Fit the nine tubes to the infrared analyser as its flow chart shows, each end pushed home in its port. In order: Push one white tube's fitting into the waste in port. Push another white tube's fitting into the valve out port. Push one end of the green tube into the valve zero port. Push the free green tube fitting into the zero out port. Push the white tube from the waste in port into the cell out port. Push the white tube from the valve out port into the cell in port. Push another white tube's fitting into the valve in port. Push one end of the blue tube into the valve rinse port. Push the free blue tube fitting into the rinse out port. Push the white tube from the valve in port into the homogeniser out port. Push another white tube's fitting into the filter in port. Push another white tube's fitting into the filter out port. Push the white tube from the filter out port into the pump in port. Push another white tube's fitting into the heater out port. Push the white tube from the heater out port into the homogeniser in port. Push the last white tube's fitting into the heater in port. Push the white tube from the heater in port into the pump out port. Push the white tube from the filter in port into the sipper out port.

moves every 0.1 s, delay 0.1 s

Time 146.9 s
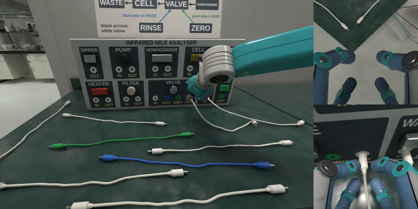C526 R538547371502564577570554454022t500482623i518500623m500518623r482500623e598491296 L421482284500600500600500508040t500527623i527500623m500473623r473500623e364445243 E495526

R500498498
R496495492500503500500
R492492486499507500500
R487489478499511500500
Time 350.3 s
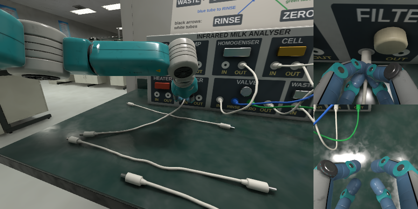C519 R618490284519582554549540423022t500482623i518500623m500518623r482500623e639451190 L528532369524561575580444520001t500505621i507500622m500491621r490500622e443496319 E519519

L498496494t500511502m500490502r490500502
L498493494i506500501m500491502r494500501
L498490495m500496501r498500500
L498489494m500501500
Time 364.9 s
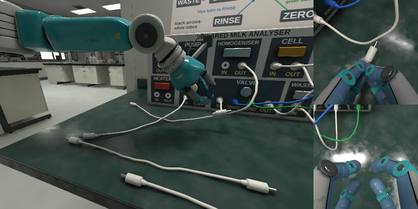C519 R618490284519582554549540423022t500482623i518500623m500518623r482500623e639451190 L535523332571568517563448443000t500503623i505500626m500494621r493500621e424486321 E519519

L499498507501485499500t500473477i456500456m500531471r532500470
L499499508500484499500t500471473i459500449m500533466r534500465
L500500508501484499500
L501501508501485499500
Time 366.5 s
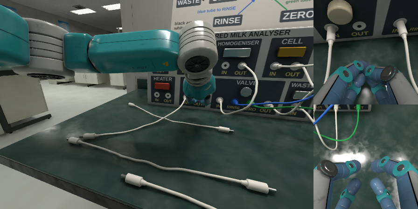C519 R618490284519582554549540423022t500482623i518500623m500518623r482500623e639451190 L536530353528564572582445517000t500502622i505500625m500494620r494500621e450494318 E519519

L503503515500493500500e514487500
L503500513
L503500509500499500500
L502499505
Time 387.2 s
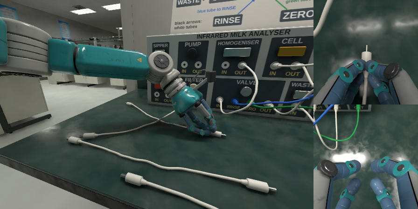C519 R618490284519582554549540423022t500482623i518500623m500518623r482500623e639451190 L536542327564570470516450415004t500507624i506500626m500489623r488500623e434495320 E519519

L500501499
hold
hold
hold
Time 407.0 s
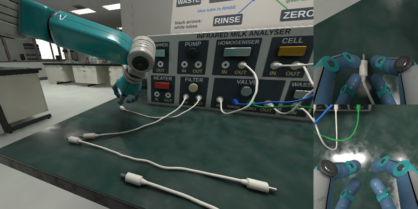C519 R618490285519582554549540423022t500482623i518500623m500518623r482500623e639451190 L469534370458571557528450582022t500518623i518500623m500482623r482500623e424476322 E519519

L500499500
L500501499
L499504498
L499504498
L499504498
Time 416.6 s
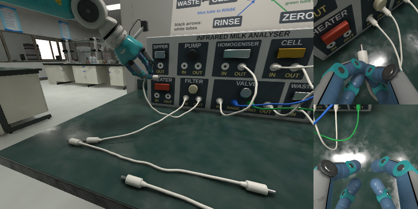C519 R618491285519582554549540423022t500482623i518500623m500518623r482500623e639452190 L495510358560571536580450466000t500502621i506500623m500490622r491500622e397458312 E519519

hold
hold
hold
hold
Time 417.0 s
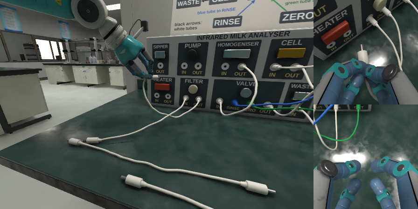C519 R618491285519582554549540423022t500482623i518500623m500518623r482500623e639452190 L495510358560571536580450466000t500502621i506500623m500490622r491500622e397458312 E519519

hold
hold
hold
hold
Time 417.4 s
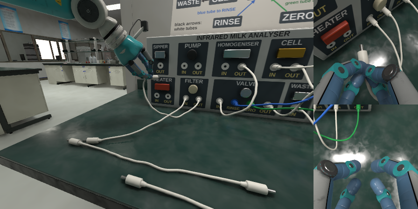C519 R618491285519582554549540423022t500482623i518500623m500518623r482500623e639452190 L495510358560571536580450466000t500502621i506500623m500490622r491500622e397458312 E519519

hold
hold
hold
hold
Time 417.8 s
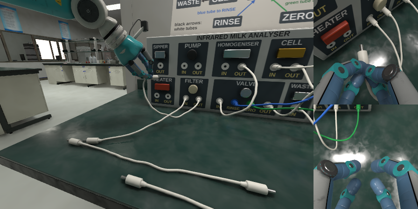C519 R618491285519582554549540423022t500482623i518500623m500518623r482500623e639452190 L495510358560571536580450466000t500502621i506500623m500490622r491500622e397458312 E519519

hold
hold
hold
hold
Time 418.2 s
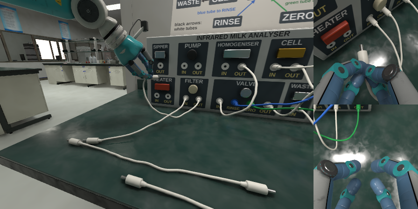C519 R618491285519582554549540423022t500482623i518500623m500518623r482500623e639452190 L495510358560571536580450466000t500502621i506500623m500490622r491500622e397458312 E519519

hold
hold
hold
hold
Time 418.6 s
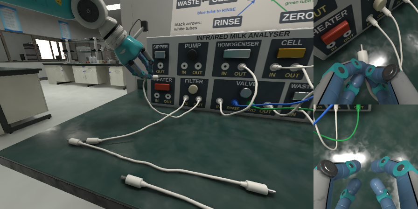C519 R618491285519582554549540423022t500482623i518500623m500518623r482500623e639452190 L495510358560571536580450466000t500502621i506500623m500490622r491500622e397458312 E519519

hold
hold
hold
hold
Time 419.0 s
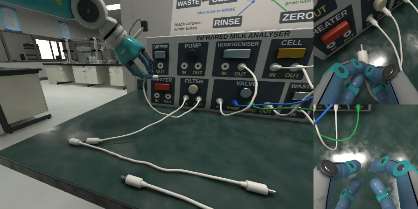C519 R618491285519582554549540423022t500482623i518500623m500518623r482500623e639452190 L495510358560571536580450466000t500502621i506500623m500490622r491500622e397458312 E519519

hold
hold
hold
hold
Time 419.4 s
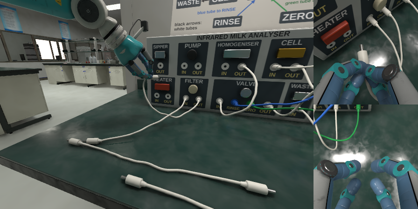C519 R618491285519582554549540423022t500482623i518500623m500518623r482500623e639452190 L495510358560571536580450466000t500502621i506500623m500490622r491500622e397458312 E519519

hold
hold
hold
hold
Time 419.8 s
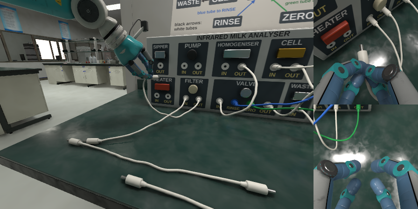C519 R618491285519582554549540423022t500482623i518500623m500518623r482500623e639452190 L495510358560571536580450466000t500502621i506500623m500490622r491500622e397458312 E519519

hold
hold
hold
hold
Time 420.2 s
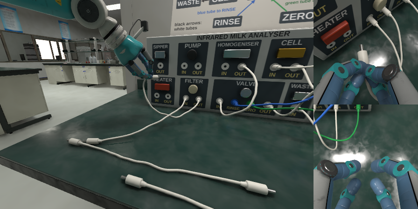C519 R618491285519582554549540423022t500482623i518500623m500518623r482500623e639452190 L495510358560571536580450466000t500502621i506500623m500490622r491500622e397458312 E519519

hold
hold
hold
hold
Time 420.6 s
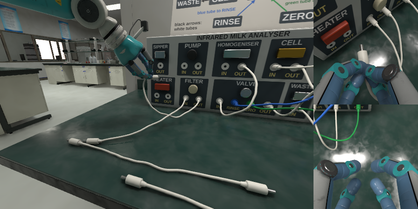C519 R618491285519582554549540423022t500482623i518500623m500518623r482500623e639452190 L495510358560571536580450466000t500502621i506500623m500490622r491500622e397458312 E519519

hold
hold
hold
hold
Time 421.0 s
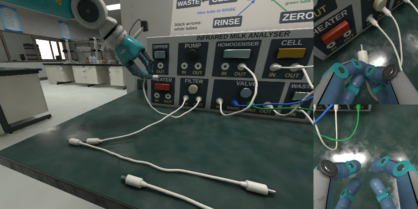C519 R618491285519582554549540423022t500482623i518500623m500518623r482500623e639452190 L495510358560571536580450466000t500502621i506500623m500490622r491500622e397458312 E519519

hold
hold
hold
hold
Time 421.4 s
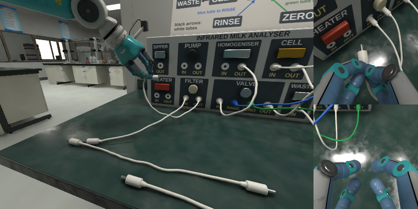C519 R618491285519582554549540423022t500482623i518500623m500518623r482500623e639452190 L495510358560571536580450466000t500502621i506500623m500490622r491500622e397458312 E519519

hold
L503496498501497500500
L507494498501494499500
L513492497501491499500
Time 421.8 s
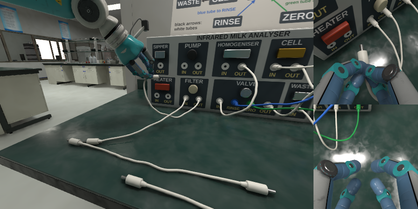C519 R618491285519582554549540423022t500482623i518500623m500518623r482500623e639452190 L496510358559571539580450468000t500502621i506500623m500490622r491500622e397458312 E519519

L516490497502489498500
L518490498502487498500
L518491499502487498500
L520491499502487498500
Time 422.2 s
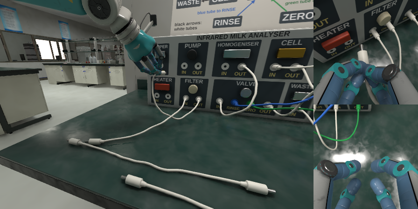C519 R618491285519582554549540423022t500482623i518500623m500518623r482500623e639452190 L503506358553568550584448481000t500502621i507500623m500490622r491500622e403458315 E519519

L520491500502487498500
L522490501502487498500
L525490502502488498500e534497508
Re500500500 L526492504502489499500r528500477
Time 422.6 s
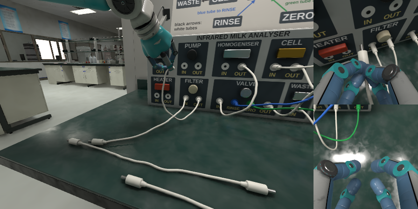C519 R618492285519582554549540423022t500482623i518500623m500518623r482500623e639452190 L514503359543565563584446498000t500502621i506500623m500490622r491500622e419459320 E519519

L524494505502489499500
L518497507502492500500
L511496510502496500500
L504499509500498499500
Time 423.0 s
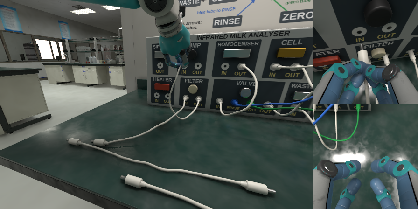C519 R618491285519582554549540423022t500482623i518500623m500518623r482500623e639452190 L522501363536563569584445506000t500502621i506500623m500490622r491500622e431459321 E519519

L502500508
L501500505500500500500
hold
hold
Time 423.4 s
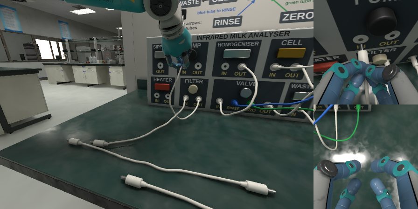C519 R618491285519582554549540423022t500482623i518500623m500518623r482500623e639452190 L523502365536563569583445507000t500502621i506500623m500490622r491500622e432460321 E519519

hold
hold
hold
hold
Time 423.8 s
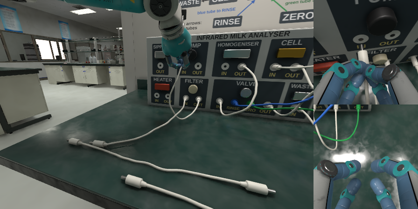C519 R618491285519582554549540423022t500482623i518500623m500518623r482500623e639452190 L522502365536563569583445507000t500502621i506500623m500490622r491500622e432460321 E519519

hold
hold
hold
hold
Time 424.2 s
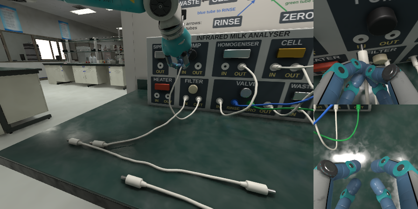C519 R618491285519582554549540423022t500482623i518500623m500518623r482500623e639452190 L522502365536563569583445507000t500502621i506500623m500490622r491500622e432460321 E519519

hold
hold
hold
hold
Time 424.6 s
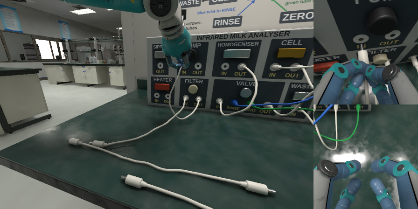C519 R618491285519582554549540423022t500482623i518500623m500518623r482500623e639452190 L522502365536563569583445507000t500502621i506500623m500490622r491500622e432460321 E519519

L500497501
L501497502
L502497502
L501497501
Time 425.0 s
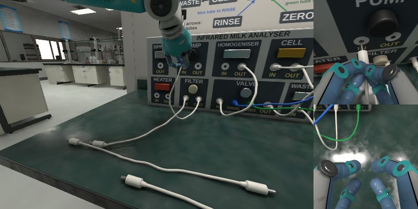C519 R618491285519582554549540423022t500482623i518500623m500518623r482500623e639452190 L523502366536563569583445507000t500502621i506500623m500490622r491500622e432460321 E519519

L501497501
L500498501
L500498501
hold
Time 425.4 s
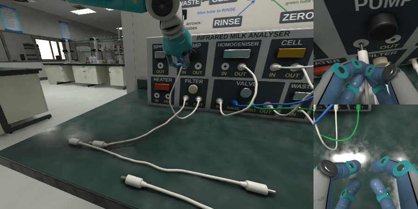C519 R618491285519582554549540423022t500482623i518500623m500518623r482500623e639452190 L523502367536563569583445507000t500502621i506500623m500490622r491500622e432460321 E519519

L501498500
L501498500
L501498501
hold
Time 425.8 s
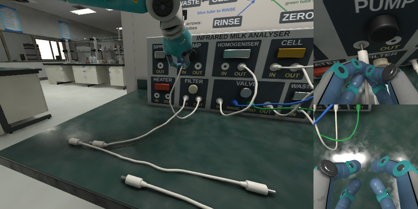C519 R618491285519582554549540423022t500482623i518500623m500518623r482500623e639452190 L523502367536563569583445507000t500502621i506500623m500490622r491500622e433461321 E519519

L500498501
L501498503
L501498504t500480484i468500472m500530475r530500475
R500499500 L500499500500500500500t500476480i464500465m500535468r534500468
Lt500475478i463500462m500536466r535500466
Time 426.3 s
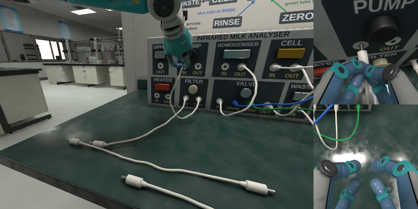C519 R618491285519582554549540423022t500482623i518500623m500518623r482500623e639452190 L524502368536563569583445507000t500502621i506500623m500490622r491500622e433461322 E519519

L500499500m500536465
hold
hold
hold
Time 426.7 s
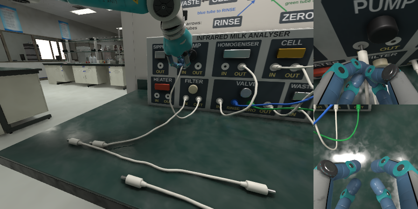C519 R618492285519582554549540423022t500482623i518500623m500518623r482500623e639452190 L524502368536563569583445507000t500502621i506500623m500490622r491500622e433461321 E519519

Lt500477480i464500465m500534468r534500468
L499497499501500500500t500482486i470500474m500529477r528500477
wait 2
L499498499
hold
L500498500
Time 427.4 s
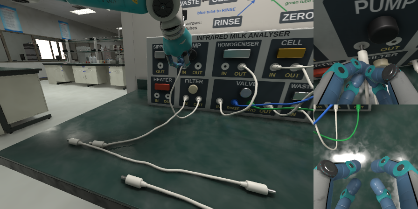C519 R618492285519582554549540423022t500482623i518500623m500518623r482500623e639452190 L523502368536563569583445507000t500502621i506500623m500490622r491500622e433461321 E519519

L500498501
L500498501
L500498501
L500498501
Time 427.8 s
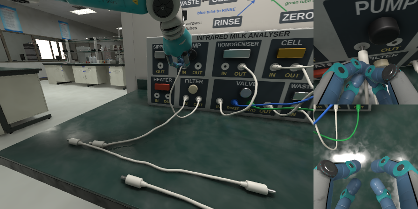C519 R618492285519582554549540423022t500482623i518500623m500518623r482500623e639452190 L523502368536563569583445507000t500502621i506500623m500490622r491500622e433461321 E519519

L500497501
L500497502
L500498502
L500498502
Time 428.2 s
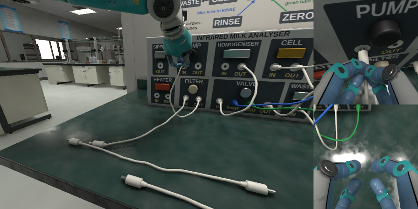C519 R618492285519582554549540423022t500482623i518500623m500518623r482500623e639452190 L524502369536563569583445507000t500502621i506500623m500490622r491500622e433461321 E519519

L500498502
L501498502
L501498502
L500498502
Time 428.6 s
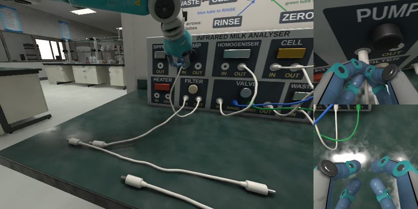C519 R618492285519582554549540423022t500482623i518500623m500518623r482500623e639452190 L524502370536563569583445507000t500502621i506500623m500490622r491500622e434461322 E519519

L500498503t500480484i468500472m500530475r530500475
L500498504t500478481i465500467m500533470r533500470
R500499500 L500499500t500476478i463500462m500536465r535500465
L499498500t500475477i462500459m500537463r536500463
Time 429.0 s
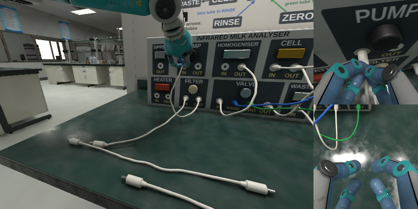C519 R618491285519582554549540423022t500482623i518500623m500518623r482500623e639452190 L524502370536563569583445507000t500502621i506500623m500490622r491500622e434461322 E519519

hold
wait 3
L499498499i462500460
L498498498t500482484i469500471m500531473r530500473
L498498497t500499496i489500490m500512491r512500491
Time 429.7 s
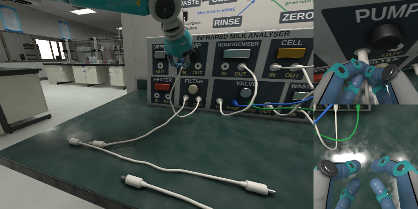C519 R618492285519582554549540423022t500482623i518500623m500518623r482500623e639452190 L524502370536563569583445507000t500501621i506500623m500490622r491500622e434461321 E519519

L497498495t500514502i508500500m500495500r494500500
L496496492t500516503i511500501m500491501r491500501
L495495491t500512503m500490502r490500502
L496494492m500493501
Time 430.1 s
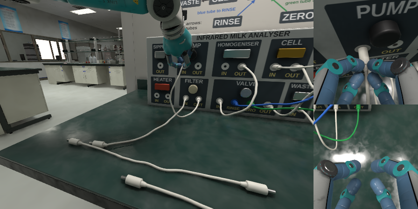C519 R618491285519582554549540423022t500482623i518500623m500518623r482500623e639452190 L523501368536562570583445507019t500516623i515500623m500484623r484500622e432461322 E519519

L496493492m500498501r497500501
L496492491r500500501
L496492492m500501500r501500500
L497494495
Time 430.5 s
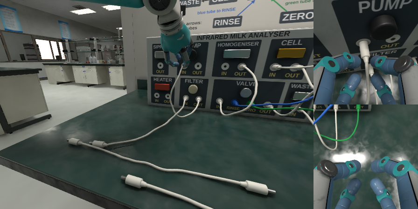C519 R618492285519582554549540423022t500482623i518500623m500518623r482500623e639452190 L521499365536563569583445507022t500517623i518500623m500482624r482500624e430459321 E519519

L499496497
hold
L500498499
L499498499500499500500
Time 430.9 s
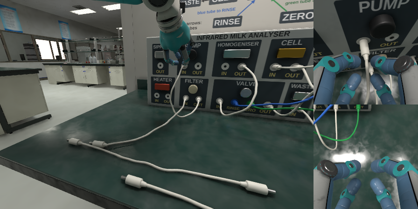C519 R618492285519582554549540423022t500482623i518500623m500518623r482500623e639452190 L521498364536563569583445507022t500517623i518500623m500482623r482500623e430459321 E519519

L497496494499497500500
L494494487499493500500
L490492480499489500500
L487492475499486500500
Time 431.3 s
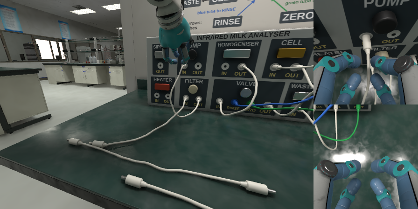C519 R618492285519582554549540423022t500482623i518500623m500518623r482500623e639452190 L519497361530563571582445514022t500517623i518500623m500482623r482500623e430458321 E519519

L487493474498485500500
L487494475498485501500
L485495478498484501500
L484496480498484500500e509491498
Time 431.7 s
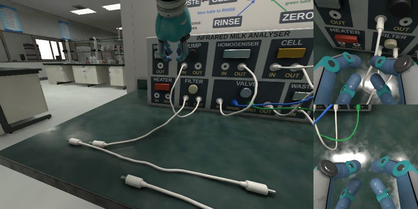C519 R618492285519582554549540423022t500482623i518500623m500518623r482500623e639452190 L512495349511566575576446536022t500517623i518500623m500482623r482500623e434454320 E519519

L485497481498484500500
L484499483499484500500
L484501485499485500500e508494498
L485502487499485500500e508488496
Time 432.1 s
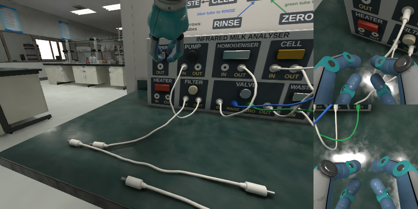C519 R618492285519582554549540423022t500482623i518500623m500518623r482500623e639452190 L505496342496567574567447552022t500517623i518500623m500482623r482500623e437453320 E519519

L485503487499484500500e509487495
L484505487499484500500e508488495
L483505487499484500500e507488495
L483507487499485500500e506489496
